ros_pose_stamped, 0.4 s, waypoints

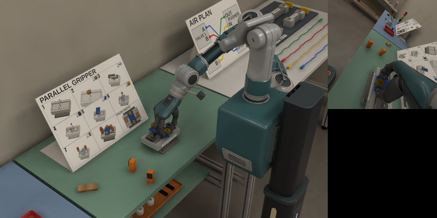R 407 -22 79, 1 -1 -100, 22 98 -1, 33, tips 15 23 124, 24 71 125, 6 71 125, -10 40 66, -22 39 59. Base. Camera -443 1046 1162, 51 -63 -59, -78 -63 0
pose: {position: {x: 0.4071, y: -0.0216, z: 0.0791}, orientation: {x: 0.110, y: 0.994, z: -0.003, w: 0.005}}
gripper: {position: 0.0332}
thumb: {thumb_x: 0.0148, thumb_y: 0.0225, thumb_z: 0.1240}
index: {index_x: 0.0239, index_y: 0.0707, index_z: 0.1251}
middle: {middle_x: 0.0061, middle_y: 0.0708, middle_z: 0.1250}
ring: {ring_x: -0.0103, ring_y: 0.0405, ring_z: 0.0661}
little: {little_x: -0.0216, little_y: 0.0389, little_z: 0.0590}
base: {forward: 0.0000, left: 0.0000, turn_left: 0.000}

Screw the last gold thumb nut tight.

pose: {position: {x: 0.4067, y: -0.0233, z: 0.0781}, orientation: {x: -0.178, y: 0.984, z: -0.002, w: 0.005}}
gripper: {position: 0.0330}
thumb: {thumb_x: 0.0150, thumb_y: 0.0224, thumb_z: 0.1240}
index: {index_x: 0.0239, index_y: 0.0700, index_z: 0.1251}
middle: {middle_x: 0.0061, middle_y: 0.0711, middle_z: 0.1249}
little: {little_x: -0.0213, little_y: 0.0389, little_z: 0.0592}
base: {forward: -0.0001, left: 0.0000, turn_left: 0.000}
